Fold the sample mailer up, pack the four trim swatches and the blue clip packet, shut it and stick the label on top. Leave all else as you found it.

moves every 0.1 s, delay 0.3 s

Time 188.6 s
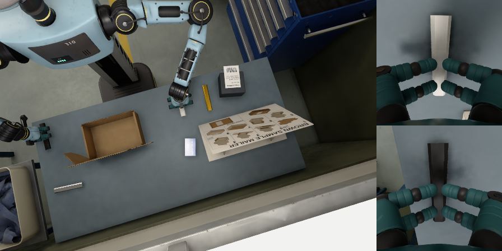C583 R317774265501600499595500532001t519492609i519509609m481509609r481491609e265681308 L490773311501600500597499525002t519510609i519491609m481491609r481509609e509687378

R516482505500483500500t500494500i500504500m500505500r500495500 L517482503499484500500t500505500i500494500m500495500r500506500
R515483505500468500500t500487500i500512500m500513500r500487500 L517483503499468500500t500512500i500487500m500487500r500513500
R509490504500454500500t500495500i500505500m500505500r500495500 L510490503500453500500t500505500i500495500m500494500r500506500
R503497502500444500500t500487503i500513503m500513503r500487503 L503496502500443500500t500513504i500487504m500486504r500513504
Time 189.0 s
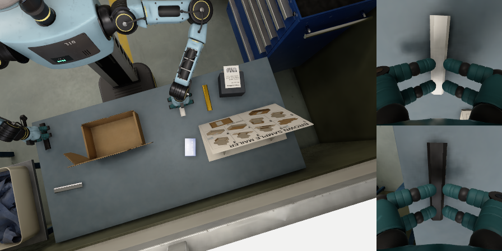C583 R319771266501600499592500539013t519485609i519515609m481515609r481485609e265681308 L492771311501600500595499531014t519515609i519485609m481485609r481515609e509685379

R500500501500439500500t500493504i500505501m500505501r500495501 L501499501500439500500t500507504i500494502m500494502r500506502
R499500500500438501500t500487507i500514508m500514508r500486508 L500499501500438500500t500513508i500486509m500486509r500514509
R499499501499437501500t500493505i500508506m500507506r500493506 L500500501499438501500t500508506i500491507m500491507r500509507
R499499501499438500500t500488511i500516515m500516515r500484515 L500500501499438501500t500514513i500481518m500481518r500519518
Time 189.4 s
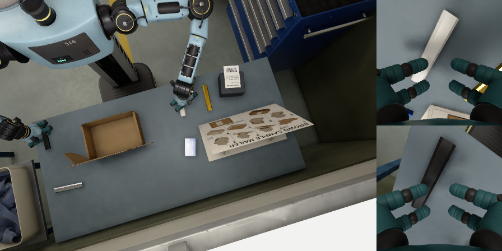C583 R321769266501600499556500583033t519475612i519524611m481524611r481476611e265681307 L495768311501600500562499578035t519526612i519475612m481475611r481525611e509683380

R500499501500441500500t500480515i500525516m500525516r500475516 L500500501499442500500t500526514i500473515m500473515r500527515
R500499501500458500500t500468513i500530514m500530514r500470514 L500499502500458500500t500530511i500469511m500469511r500531511
R500499500500477500500t500474507i500522507m500522507r500478507 L500499501500477500500t500522505
Ri500516501m500516501r500484501
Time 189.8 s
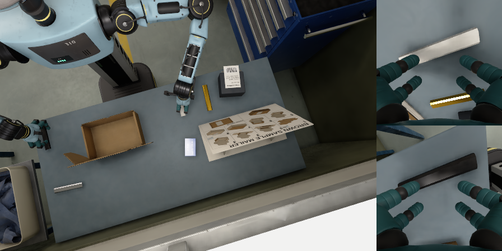C583 R321769266501600500488500599064t519460624i519540625m481540625r481460624e265681307 L495768311500600500496500600070t519543626i519457627m481456627r481543627e509683380

R499500501 L500500501t500504500
hold
Lt500501500
Lt500502500i500498500m500499500r500502500
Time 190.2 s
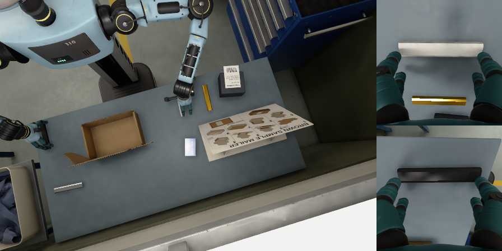C583 R321768266501600500468500595112t519434631i519564631m481564631r481436631e265681307 L495768311500600500476500597112t519565631i519434631m481434631r481566631e509683380

Lt500509496i500491496m500491496r500509496
Lt500519490i500481490m500481490r500519490
Lt500524484i500476484m500475484r500524484
Lt500520486i500479485m500479485r500521485
hold
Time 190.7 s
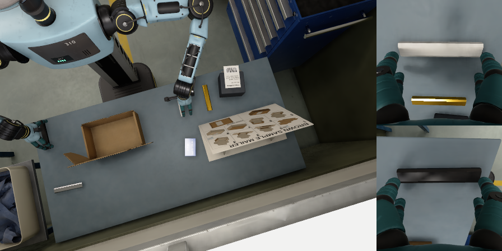C583 R321769266501600500469500595112t519434631i519566631m481566631r481434631e265681307 L495768311500600500476500597112t519575627i519427628m481427628r481573628e509683380

Li500493494
hold
hold
Rt500498500i500502500m500501500r500499500
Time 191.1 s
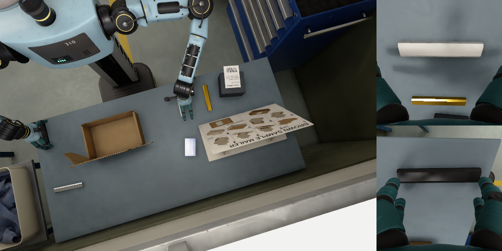C583 R321769266501600500469500595112t519434631i519566631m481566631r481434631e265681307 L495768311500600500476500597112t519594613i519407614m481407614r481593614e509683380

Rt500491496i500509496m500509496r500491496
Rt500481490i500519490m500519490r500481490
Rt500476484i500524484m500525484r500475484
Rt500480485i500521485m500521485r500479485
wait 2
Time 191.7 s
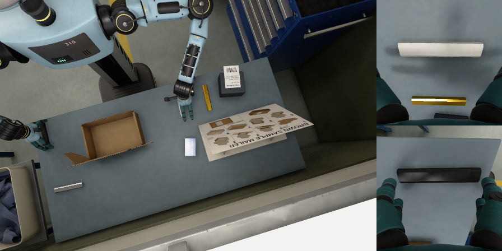C583 R321769266501600500469500595112t519421625i519577626m481577626r481423626e265681307 L495768311500600500476500597112t519594613i519406613m481406613r481594613e509683380

hold
hold
R500506500t500506504i500495504m500495504r500506504 L499506501t500495504i500505504m500505504r500495504
R500513500i500495504m500495504 L499513500
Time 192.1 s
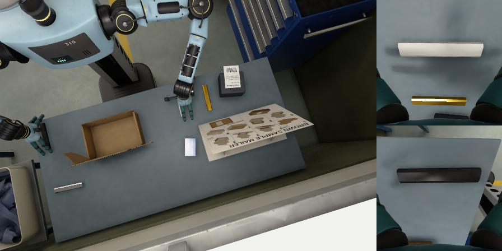C583 R321769266501600500469500595112t519407614i519594613m481594614r481406613e265681307 L495768311500600500476500597112t519594613i519406613m481406613r481594613e509683380

R500518501t500506504i500495504r500506504 L499517501m500505504r500495504
R499517501t500504502i500495503m500496503r500505503 L500516501t500497502i500504503m500505503r500495503
R500511501i500495502m500496502 L500511501t500497502i500504503m500505503r500495503
R500505501i500496502m500496502 Lt500497501i500504502
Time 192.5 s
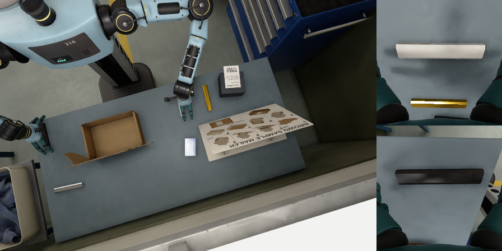C583 R321772266501600500469500595112t519414618i519590617m481590617r481413618e265683307 L495772311500600500476500597112t519590617i519410616m481410617r481590616e509685380

Ri500499500m500500499r500502501 Lt500497502i500504502
Ri500499500m500498501r500501500 Lt500499500i500502501m500504502r500496502
R499500501i500501500 Li500499500m500501500r500499500
Ri500501500r500499500 Lt500497502i500504503m500505503r500495503
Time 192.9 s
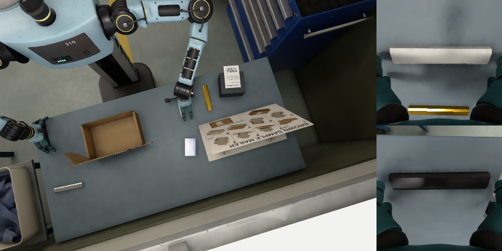C583 R321775266501600500469500595112t519417620i519584620m481585619r481416620e266684306 L495775311500600500476500597112t519586619i519415619m481415619r481585619e509686379

R499501501 L499500501t500499500i500501500m500499499r500501499
R498503501 L499502502
Rt500511507i500489507m500488508r500512507 L500503502t500489507i500508505m500505504r500495504
R499502501r500511507 L500502502t500488508i500511507m500511507r500489507
Rm500489507 Lt500498501i500502501m500504502r500496502
Rt500501500m500497501r500502501 Lt500498500i500506502m500508503r500492503
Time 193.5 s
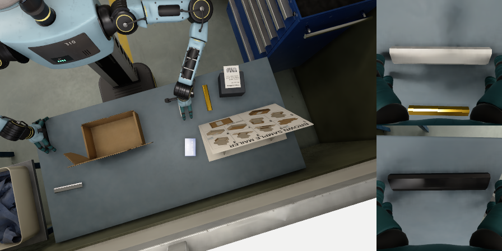C583 R321776266501600500469500595112t519417620i519585620m481584620r481416620e266684306 L495775311500600500476500597112t519583620i519416620m481417620r481583620e509686379

Rt500503501i500490505m500495502r500505502 Lm500505502r500495502
Rt500505502i500488506m500494503r500507503 Lt500494504i500510505m500509505r500491505
Rt500506503 Lr500493504
Rm500495502r500505502 Lt500494503i500508504m500504502r500495502
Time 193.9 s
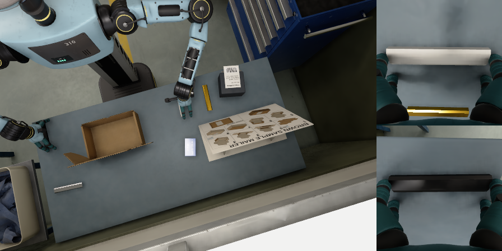C583 R321776266501600500469500595112t519423625i519579624m481576626r481425626e266684306 L495775311500600500476500597112t519577624i519422623m481425625r481575625e509686379

Rt500506503r500503501 Lt500494503i500508504r500496502
Ri500489505m500497501 Lr500497501
Lt500494503i500509504r500498501
hold
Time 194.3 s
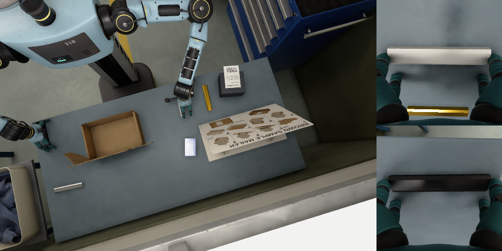C583 R321776266501600500469500595112t519424625i519577625m481573627r481428627e266684306 L495775311500600500476500597112t519576625i519423624m481430628r481571627e509686379

hold
R500498500 L500498500
R500495500 L500494500
R501491500t500507504m500499501 L500490500
R501489501m500494502r500504502 L500488501t500492504i500512506m500507503r500492504
R500487501t500507503i500490504m500493503r500505502 L500488502i500510505m500505503r500494503
R500487501t500504502i500491504m500494503 L500488502t500493504i500509505m500508504r500492504
Rt500506503i500491504m500493504r500507504 Lt500503499i500495499m500493498r500506498
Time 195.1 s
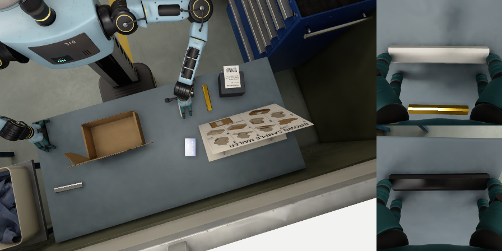C583 R321774266501600500469500595112t519426626i519575626m481571627r481430628e265683306 L495773311500600500476500597112t519573626i519426626m481431628r481570628e509685380

Rt500497499i500505498m500506498r500495498 Li500494498m500492497r500508497
R500498501r500494498
Rt500495498i500508497r500493497 L499499500
hold
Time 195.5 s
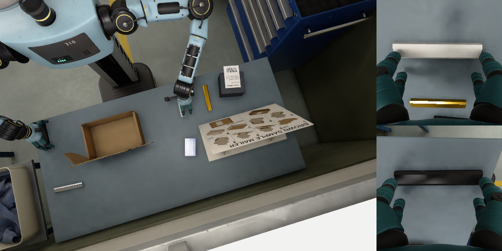C583 R321770266501600500469500595112t519433629i519564631m481564631r481435630e265681307 L495770311500600500476500597112t519569629i519433630m481434631r481566630e509683380

hold
R499497501 L500497501
R499491501e500492500 L500491501e500491500
R500482500e500484500 L500482501e500482500
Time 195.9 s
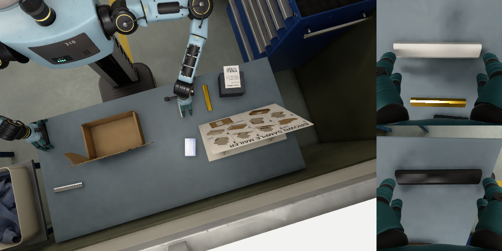C583 R321770266501600500469500595112t519428628i519572628m481572628r481429628e265681307 L495769311500600500476500597112t519572628i519428628m481428628r481572628e509683380

R500476501e500477499 L500476501e500476499
R500477501e501477499 L500477501e500477499
R499484501e500484499 L499484501e500483499
hold
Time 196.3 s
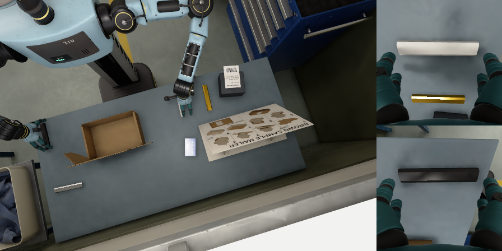C583 R321765266501600500469500595112t519428628i519572628m481572628r481429628e265677307 L495765311500600500476500597112t519572628i519428628m481428628r481572628e509678381

hold
hold
R500499501 L500499501
hold
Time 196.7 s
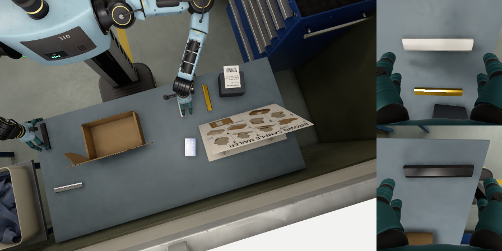C583 R321761266501600500469500595112t519428628i519572628m481572628r481429628e265673307 L495761311500600500476500597112t519572628i519428628m481428628r481572628e509674380

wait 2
Lt500499501i500501501m500501501r500499501
Lt500497502i500503502m500503502r500497502
Lt500495503i500505503m500505503r500495503
Lt500495503r500495503
hold
Li500502501m500502501r500498501
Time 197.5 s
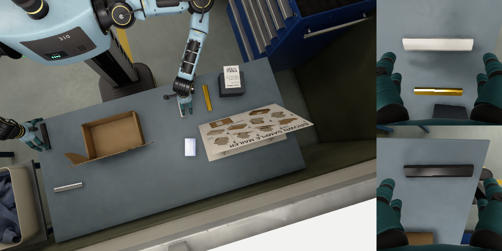C583 R321761266501600500469500595112t519428628i519572628m481572628r481429628e265673307 L495761311500600500476500597112t519571629i519430629m481430629r481571629e509674380

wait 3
Rt500501501i500499501m500499501r500500501
Rt500503502i500497502m500497502r500502502
Rt500505503i500495503m500495503r500505503
Rt500505503i500495503m500495503
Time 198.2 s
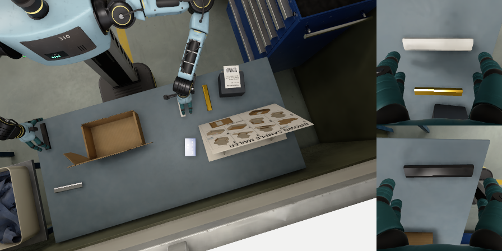C583 R321761266501600500469500595112t519428628i519572628m481572628r481428628e265673307 L495761311500600500476500597112t519566631i519434631m481434631r481566631e509674380

Ri500496502r500504502
Rt500502501
hold
hold
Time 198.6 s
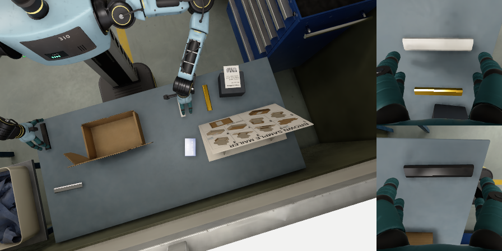C583 R321761266501600500469500595112t519433631i519567631m481567631r481433631e265673307 L495761311500600500476500597112t519566631i519434631m481434631r481566631e509674380

R499500501500521500500t500505500i500494500m500495500r500505500 L500499501500522500500t500495500i500505500m500505500r500495500
R499500501500543500500t500511500i500489500m500489500r500511500 L499499501500544500500t500489500i500511500m500511500r500489500
R500500501500561500500t500511500i500489500m500488500r500512500 L499499501500561500500t500489500i500512500m500512500r500489500
R500499501500566500500t500511500i500489500m500489500r500511500 L499499501500566499500t500489500i500511500m500511500r500489500
R500499501500568500500t500511500i500489500m500489500r500511500 L500500501500568499500t500490500i500511500m500511500r500490500
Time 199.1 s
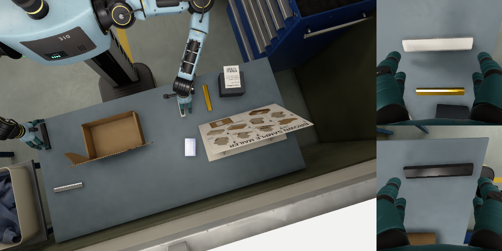C583 R321761266501600500487500599107t519439632i519562632m481562632r481438631e265673307 L495761311500600500496500600107t519561632i519438631m481438631r481562632e509674380

R500500501500568500500t500511500i500489500m500489500r500511500 L500500501500568499500t500489500i500511500m500511500r500490500
R500500501500568499500t500510500i500489500m500489500r500511500 L500500501501568500500t500490500i500511500m500511500r500490500
R499501502500564499500t500511500i500490500m500490500r500511500 L498501502501565500500t500490500i500511500m500511500r500490500
R492505508500546499500t500511500i500489500m500489500r500511500 L493505508500547500500t500490500i500511500m500511500r500490500
